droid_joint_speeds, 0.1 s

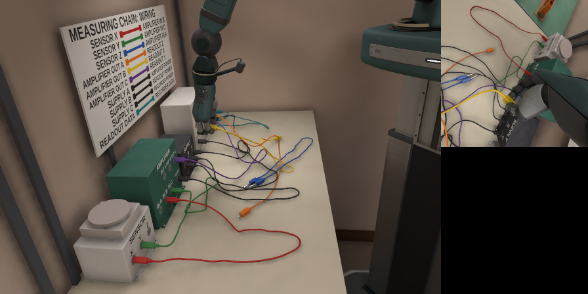R joints 37 50 103 17 -80, 440 -323 209, -33 -49 -81, 67 48 -57, 8, tips 16 39 122, 23 62 124, 6 62 124. Torso joints 849. Base. Camera 751 503 567, -34 -83 -44, -91 41 -9

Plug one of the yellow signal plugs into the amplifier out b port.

[-0.35, 0.60, -0.73, 0.34, -0.47, 1.00, 0.000, 0.000, 0.000, 0.000, 0.000, 0.000, 0.000, 0.000, 0.000, 0.000, 0.000, 0.000, 0.00]
